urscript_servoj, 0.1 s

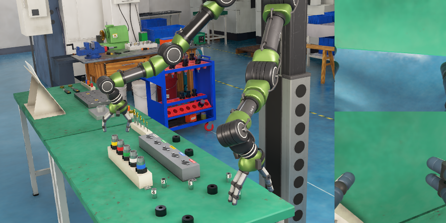R joints 5 42 37 -2 -109 14, 651 -295 88, 13 -19 -97, 95 -25 18, 91, tips 0 -55 145, 12 53 147, -12 53 147. L joints 38 40 38 -25 -110 -40, 487 588 86, 0 0 -100, -100 0 0, 126, tips 0 75 145, 12 -74 147, -12 -74 147. Torso joints 786. Base. Camera 1254 1669 781, -39 -87 -29, -90 43 -6
servoj([0.0821, 0.7324, 0.6415, -0.0270, -1.9049, 0.2413]) # right
rq_move(71) # right
set_thumb([0.000, -0.055, 0.145]) # right
set_index([0.012, 0.053, 0.147]) # right
set_middle([-0.012, 0.053, 0.147]) # right
servoj([0.6577, 0.7054, 0.6657, -0.4309, -1.9246, -0.6932]) # left
rq_move(0) # left
set_thumb([0.000, 0.075, 0.145]) # left
set_index([0.012, -0.074, 0.147]) # left
set_middle([-0.012, -0.074, 0.147]) # left
set_torso([0.786])
set_base([0.000, 0.000, 0.0000])

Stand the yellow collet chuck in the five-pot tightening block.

servoj([0.0571, 0.6899, 0.7507, 0.0229, -1.7795, 0.6275]) # right
rq_move(116) # right
set_thumb([0.000, -0.042, 0.145]) # right
set_index([0.012, 0.041, 0.147]) # right
set_middle([-0.012, 0.041, 0.147]) # right
set_base([0.000, 0.000, 0.0002])
